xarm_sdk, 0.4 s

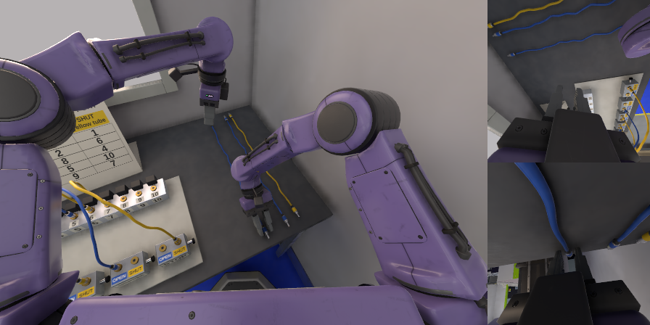R 303 -77 879, -65 -27 -71, 38 -92 0, 24. L 573 89 1121, 0 18 -98, -100 1 0, 24. Base. Camera 124 -2 1486, 60 -2 -80, -3 -100 0
right.set_servo_cartesian([302.7, -77.0, 878.6, 179.8, 45.1, 22.5])
right.set_gripper_position(221)
left.set_servo_cartesian([573.1, 88.7, 1120.9, -179.9, 10.7, -90.8])
left.set_gripper_position(221)
base.move(0.0, 0.0, 0.0)

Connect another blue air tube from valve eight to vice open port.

right.set_servo_cartesian([302.7, -77.0, 875.3, 179.9, 45.1, 22.5])
right.set_gripper_position(3)
left.set_servo_cartesian([573.2, 88.7, 1120.8, -179.9, 10.6, -90.8])
